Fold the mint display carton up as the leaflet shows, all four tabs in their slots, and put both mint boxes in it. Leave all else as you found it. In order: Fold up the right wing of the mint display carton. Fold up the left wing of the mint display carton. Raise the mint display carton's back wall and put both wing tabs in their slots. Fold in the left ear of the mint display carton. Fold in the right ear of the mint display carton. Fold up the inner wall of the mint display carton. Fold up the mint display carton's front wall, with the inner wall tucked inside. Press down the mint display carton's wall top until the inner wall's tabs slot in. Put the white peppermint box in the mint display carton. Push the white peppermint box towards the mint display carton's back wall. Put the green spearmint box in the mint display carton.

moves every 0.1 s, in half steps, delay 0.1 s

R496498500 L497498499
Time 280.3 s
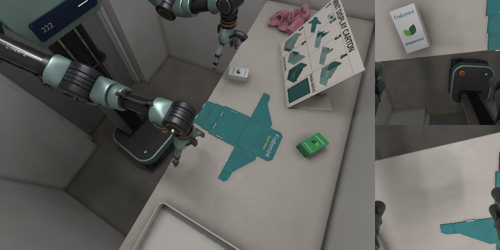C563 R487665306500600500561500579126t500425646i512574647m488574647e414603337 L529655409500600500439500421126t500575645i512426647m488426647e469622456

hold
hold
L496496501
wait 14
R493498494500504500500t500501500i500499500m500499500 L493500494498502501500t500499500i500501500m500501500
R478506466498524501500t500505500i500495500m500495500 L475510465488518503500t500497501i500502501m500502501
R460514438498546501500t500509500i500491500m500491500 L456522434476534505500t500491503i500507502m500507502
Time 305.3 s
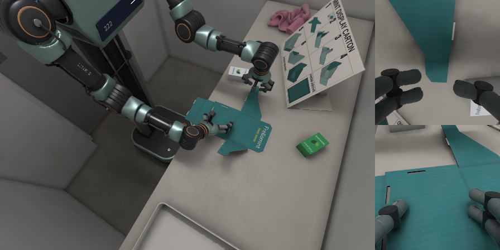C563 R522694350557556560577490437076t500453646i512546647m488546646e420640349 L564683385511598519412500548036t500527630i512474631m488475631e492625419

Li500496501
L501502502498500501500t500502502i500498502m500497502
L504522507488500507500
L505544513479500512500t500501501i500499501
Rt500501500 L508554519475500513500
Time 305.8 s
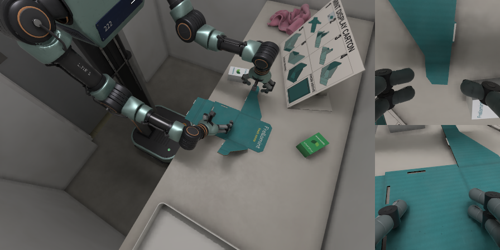C563 R522694350557556560577490437076t500453646i512546647m488546646e420640349 L565685385509598515412500548051t500535632i512466633m488466633e493625421

L509550516475500513500t500497497i500503497m500503497
L504542511484500509500t500496498i500502499m500502499
L501534506t500497498i500503498m500503498
L498518501t500490499i500510499m500510499
L498506501i500511499m500511499
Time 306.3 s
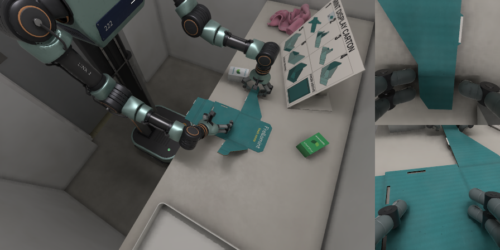C563 R522694351557556560577490437076t500453646i512546647m488546646e420640349 L566698388499600500412500548047t500532630i512468632m488468632e499625428

L497498499t500491500i500513499m500512499
L495492496498500501500t500490500i500499500m500513500
L493474488493500504500i500495500m500505500
L491458484488500507500t500494500m500505500
L488452479486500508500t500504499i500505499m500502499
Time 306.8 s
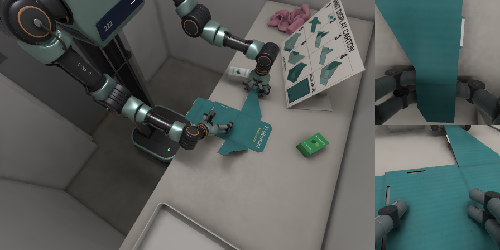C563 R522694350557556560577490437076t500453646i512546647m488546646e420640349 L565697387498600498412500548020t500517630i512476631m488484631e498626429

L485456476486500508500t500500497i500511497m500507497
L485456472486500508500t500496496i500513496m500508496
L483456468484500509500t500497498i500508498m500505498
L479458461482500510500t500497499i500506499m500504499
L474462457481500511500t500497499i500505499
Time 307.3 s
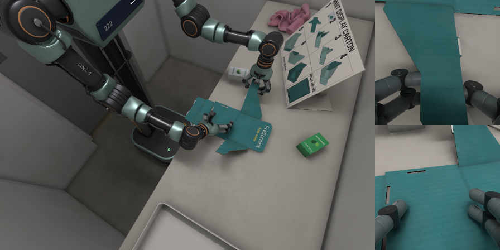C563 R522694350557556560577490437076t500453646i512546647m488546646e420640349 L561684380491598484412500548009t500515627i512485628m488492628e497626429

L472464454477500512500t500495498i500506498m500503499
L470470450475500513500t500494498i500506498
L470478446474500514500i500505499
L468484442472500515500t500503505i500497504m500493504
L467494443472500515500i500495505
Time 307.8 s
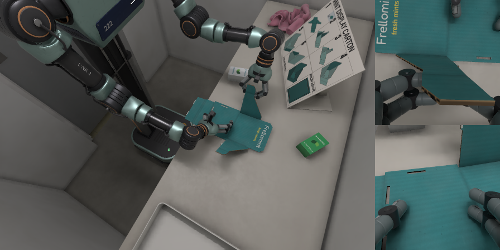C563 R522694350557556560577490437076t500453646i512546647m488546646e420640349 L553675364479590461412500547000t500508625i512493627m488495627e497626427

L471502452475500513500t500504504i500494505m500494503
L498502501491500505500
L529500553509500495500i500497501
L543510583525500487500
L544524585533500482500
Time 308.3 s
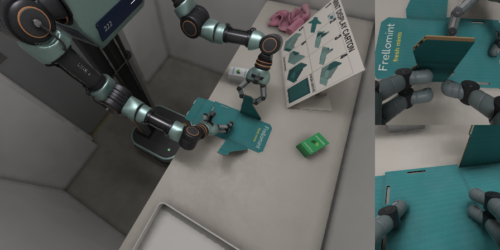C563 R522694350557556560577490437076t500453646i512546647m488546646e420640349 L552675362474584453412500547008t500513630i512487632m488488631e498626430

L541538575537500480500i500501499
Rt500500499 L535542565533500482500t500504500i500499498m500496500
L524522544519500489500t500512500i500490499m500488500
R496504500 L513496525t500504500i500498499m500496500
R496498500t500501500 L507480517498500501500t500508500i500492500m500491500
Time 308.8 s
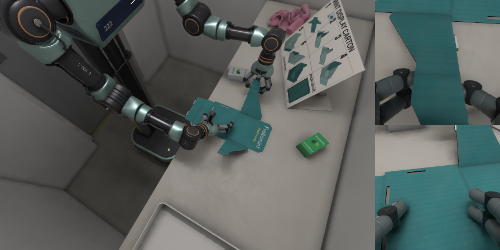C563 R522694351557556560577490437077t500453645i512546647m488546646e420640349 L562684382488597478412500547021t500520630i512481631m488482631e500626433

R496486500t500500501 L507472517495500503500t500502500i500498500m500498500
R496460500t500500501 L507458517493500504500t500510501i500490500m500490500
R498434496500500500500t500498501i500501500m500502500 L504446511492498507500t500502500i500498500m500498500
R506424469508508510500 L492462498494484522500t500509500i500491500m500491500
R517424439518518520500t500497500i500503500m500503500 L480486484496468539500t500501499i500498499m500499499
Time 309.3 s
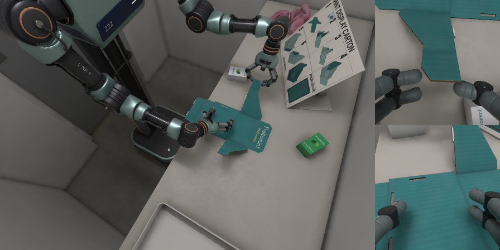C563 R522685349557557559576490436078t500452646i512547647m488547646e419640349 L564674385483595472411498546035t500527630i512475631m488474631e504625437

R521424425521524525500 L480496484498460547500t500508502i500491504m500491504
R516422425520524528500t500496500i500504500m500504500 L489494492499456544500t500503502i500498500m500498500
R510422426519524531500 L497492506501454538500t500506505i500491508m500491508
R505426426519524535500t500497500i500503500m500503500 L502490520503452535500t500505505i500494505m500494505
R502432419519526540500t500496500i500504500m500504500 L509488525504450532500t500512513i500487513m500487513
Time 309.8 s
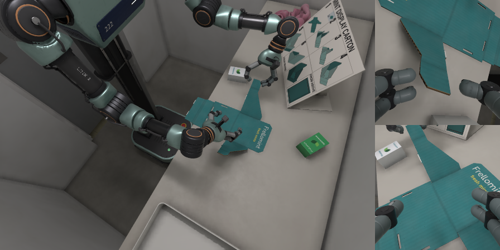C563 R526666331555560557561518423085t500448646i512550647m488551646e424637336 L561672382463584461407464512050t500534632i512467634m488467634e510620438

R499444414521528543500t500497500m500503500 L516488525506450531500t500507507i500498503m500498503
R495460407523530551500t500495500i500506500m500505500 L518486520508448532500t500509507i500493506m500494506
R489482406525534559500t500498500i500503500m500503500 L518484513510448531500t500501501i500501501m500501501
R484506420527538558500t500494500i500506500m500506500 L516482505515450531500t500505502i500491503m500491503
R478526439526538556500t500497500i500502500m500503500 L513478500517452532500t500510501i500488502m500488502
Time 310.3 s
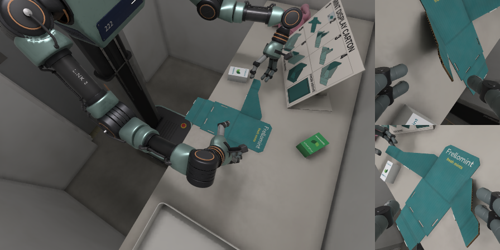C563 R526654304539571558514558420096t500443646i512556647m488556647e437622312 L566669388461575447431438463073t500546644i512456645m488456645e514618446

R473542458525540559500t500494500i500506500m500506500 L510476492518454533500t500516501i500484501m500482501
R469548473524538556500 L504478486517458532500i500487500
R480532488514524534500 L500486488511474519500t500510500m500492500
R491510496 L498494496506490506500
hold
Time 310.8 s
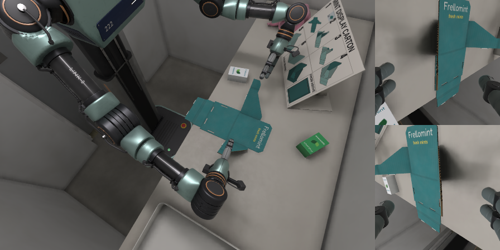C563 R520664295526573564465568436109t500436646i512563647m488563647e441615308 L569664385461573443465432436109t500563646i512438647m488437647e516616445

Lt500500499
Lt500499500
L498498501
Lt500501500i500499500
Lt500503500i500496500m500497500
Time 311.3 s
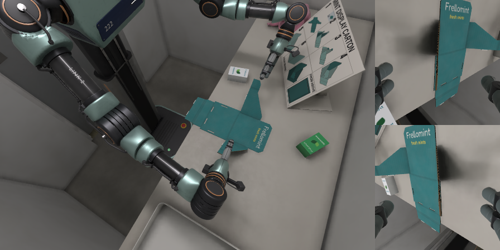C563 R520664295526573563465568435110t500436646i512563647m488563647e441616308 L569664385462573444465432435110t500564646i512437646m488437647e516616445

Lt500507500i500492500m500493500
Lt500507501i500492501m500492500
Lt500507500i500493500m500493500
Lt500505500
hold
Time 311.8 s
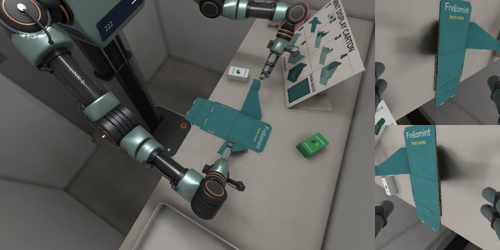C563 R520664295526573563465568435110t500436646i512563647m488563647e441616308 L569664385462573444465432435126t500573646i512427647m488427646e516616445

Lt500501500
hold
Rt500499500i500501500m500501500
Rt500497500i500504500m500504500
Rt500493500i500507500m500507500
Rt500492500i500509500m500508500
Rt500495501i500507500m500507500
Rt500496500
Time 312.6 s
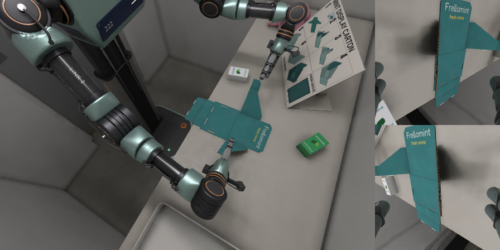C563 R520664295526573563465568435124t500429646i512570647m488570647e441616308 L569664385462573444465432435126t500575646i512426646m488426647e516616445

Ri500501500
hold
hold
R500504504t500508500i500492500m500491500 L496502497t500491500i500509500m500508500
R505510509t500512500i500488500m500488500 L492510490497500499500t500488500i500512500m500512500
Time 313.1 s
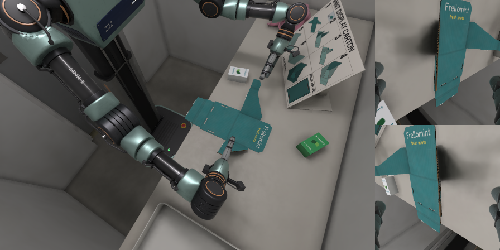C563 R520664295526573563465568435126t500425646i512574647m488574647e441616308 L569664385462573444465432435126t500575646i512427647m488427647e516616445

R508518519t500511500i500489500m500489500 L486520483t500489500i500511500m500511500
R509528529t500508499i500490499m500489499 L481528478t500492499i500511499m500511499
R510536535t500507499i500490499m500489499 L477532474t500493500i500511500m500511500
R510536535t500506500i500490500m500489500 L477534474t500494500i500512500m500511500
R510534535t500506500i500488500m500488500 L477536471t500494500i500512500m500512500
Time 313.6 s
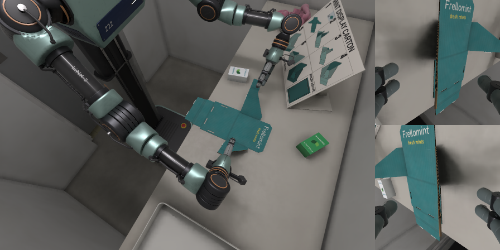C563 R523673303526573563465568436093t500442645i512553647m488552646e444617312 L564673378462573443465431436093t500558646i512448647m488447647e513618441

R509532529498500501500t500507500i500488500m500487500 L480534472t500493500i500512500m500512500
R507526526t500508500i500489500m500488500 L482528476t500492500i500512500m500512500
R506520519t500509500i500488500m500488500 L486522483t500492500i500512500m500512500
R502510512500500500500t500509500i500488500m500488500 L491510491t500491500i500512500m500512500
Rt500509500i500488500m500488500 Lt500491500i500512500m500512500
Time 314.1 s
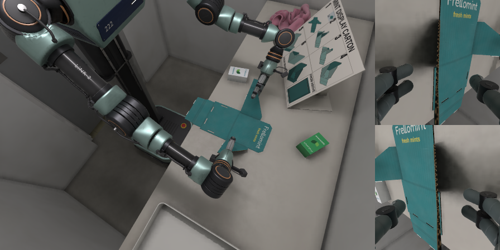C563 R526680308525573563465568435067t500453646i512538647m488536647e446617315 L561680373462573443465431436067t500548646i512464647m488463647e512618437

Rt500509500i500488500m500488500 Lt500491500i500512500m500512500
Rt500504500i500495500m500495500 Lt500496500i500505500m500505500
Rt500505500i500495500m500495500 Lt500495500i500505500m500505500
Rt500505500i500495500m500495500 Lt500495500i500505500m500505500
Rt500505500i500495500 Lt500495500i500505500m500505500
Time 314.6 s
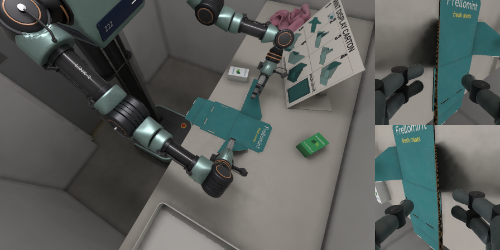C563 R526680308525573563465568435043t500464646i512525647m488523647e446617315 L561680373462573443465432436043t500537646i512477647m488476647e512618436

Rt500505500i500495500m500495500 Lt500494500i500505500m500505500
Rt500505500i500495500m500495500 Lt500494500i500505500m500505500
Rt500505500i500495500m500495500 Lt500494500i500505500m500505500
Rt500505500i500495500m500495500 Lt500494500i500505500m500505500
Rt500506500i500495500m500495500 Lt500494499i500505500m500506500
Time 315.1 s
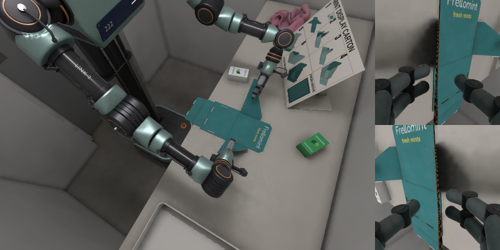C563 R526680308525573563465568435030t500470646i512518647m488516647e446617315 L561680373462573443465432436029t500529646i512484647m488483647e512618436

Rt500506500i500495500m500495500 Lt500493500i500505500m500506500
Rt500506500i500494500m500496500 Lt500494500i500504500
Rt500506500m500497500 Lt500495500
Rt500506500 Lt500494500
Rt500506500 Lt500494500i500501500
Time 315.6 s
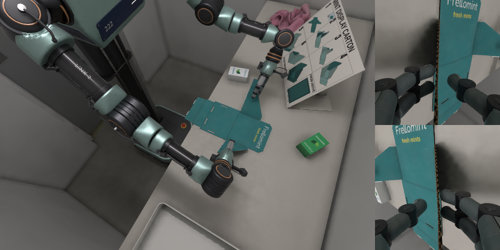C563 R526680308525573563465568435015t500479646i512511647m488511647e446617315 L561680373462573443465432436014t500520646i512489647m488489647e512618436

Rt500506500 Lt500494500
Rt500506500 Lt500494500
Rt500501500 Lt500497499i500502499m500502499
Rt500504498i500497499m500497499 Lt500495497i500505498m500505498
Rt500504500i500496500m500497500 Lt500495500i500504500m500504500
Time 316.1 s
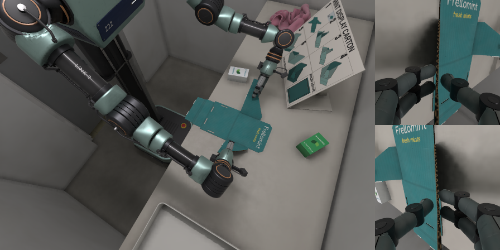C563 R526680308525573563465568435006t500486645i512510647m488510647e446617315 L561680373462573443465432436003t500512645i512491646m488491646e512618436

Rt500505500i500495500m500495500 Lt500497501i500504501m500504501
Ri500496500m500496500 Lt500499500i500501500m500501500
Rt500503499i500497499m500498499 Lt500492495i500508496m500507496
Rt500511494i500491495m500492496 Lt500483490i500513492m500513492
Rt500519489i500485492m500486492 Lt500481489i500514492m500514492
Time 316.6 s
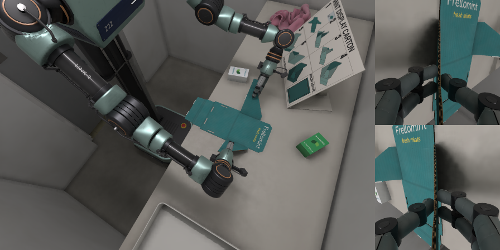C563 R526680308525573563465568435000t500490646i512507647m488507647e446617315 L561680373462573443465432436000t500510645i512494646m488494646e512618436

Rt500520488i500484491m500485492 Lt500481490i500515493m500515493
Rt500520489i500484492m500485492
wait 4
R495496503
hold
hold
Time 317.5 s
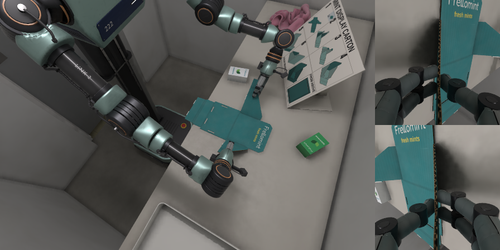C563 R526680309525574563465568435000t500491644i512506646m488506646e446617315 L561680373462573443465432436000t500509644i512494646m488494646e512618436

hold
R495496507492502493500 L491496500501496490500
R492494514483506489500 L483494498502494478500
R484492520479506482500 L473488501495494471500
R480490522477506474500 L468488504491494466500
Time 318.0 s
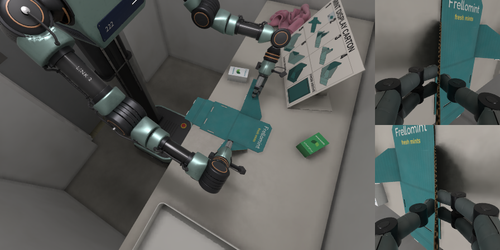C563 R525679310531577556467564430000t500491644i512506646m488505645e437627321 L560679372472577443460436434000t500509644i512494646m488494645e501628441

R477492524476504468500 L464490506489494463500
R473494531474504464500 L460490506486496458500
R470496532475502466500 L459494509483500461500
R469502531479498470500 L461502512484502467500
R471506527483494477500 L466506512489506472500
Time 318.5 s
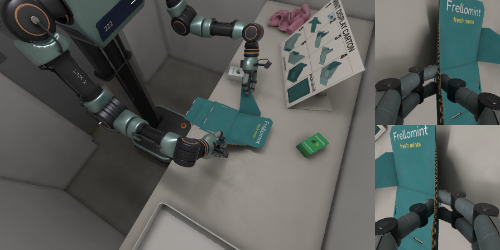C563 R518677316556575536482553417000t500491644i512506646m488505645e414640335 L550676375501574433440447440000t500509644i512494646m488495645e478640453

R474508523483490486500 L466508512497510479500
R476510527485490493500 L463508507505510484500
R477510533486492499500 L460510501507508487500
R480510527489494501500 L466510500505504493500
L481508499504502498500
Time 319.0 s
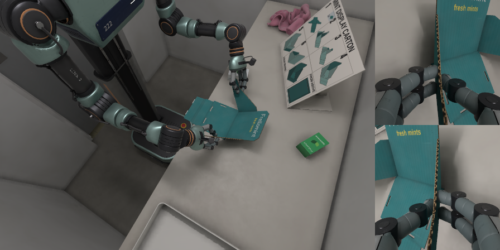C563 R512677323561574529493541409000t500491644i512506646m488506645e406642344 L541677377510573433428459445000t500509644i512495645m488494646e466642455

R498508505
L499506498
R499506503
R495508512t500518491i500486494m500487495 L491508496t500483491i500512495m500513494
R489510526501500506500t500517491i500487494m500488495 L477512492504502503500t500484492i500511495m500512494
